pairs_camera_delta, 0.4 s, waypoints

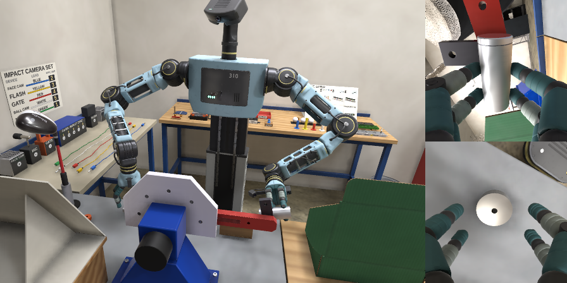R -322 233 1083, -4 92 39, 95 -8 29, 75, tips 19 -46 131, 19 45 131, -19 45 131, -19 -45 131. L 195 209 815, -14 39 -91, 24 91 35, 29, tips 19 22 130, 19 -23 131, -19 -22 130, -19 23 131. Base. Camera 1513, 4 -92 -39

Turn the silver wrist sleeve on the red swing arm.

R: position x=+0 y=+0 z=+0 rotation rx=+0.0 ry=+0.0 rz=-0.1 grip=+1 thumb thumb_x=+0 thumb_y=-1 thumb_z=+0 index index_x=+0 index_y=+0 index_z=+0 middle middle_x=+0 middle_y=+0 middle_z=+0 | L: position x=-10 y=-13 z=-4 rotation rx=-4.8 ry=+13.6 rz=-31.4 grip=-15 thumb thumb_x=+0 thumb_y=-19 thumb_z=-7 index index_x=+0 index_y=+31 index_z=-14 middle middle_x=+0 middle_y=+30 middle_z=-14 ring ring_x=+0 ring_y=-32 ring_z=-14 | base forward=+0 left=+0 turn_left=+0.0
